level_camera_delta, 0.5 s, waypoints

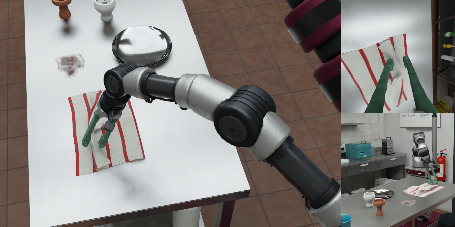R -216 1096 776, -38 92 -7, -90 -39 -19, 30. Camera 2044, 0 78 63, 100 0 0

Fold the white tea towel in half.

R528482563496520530500
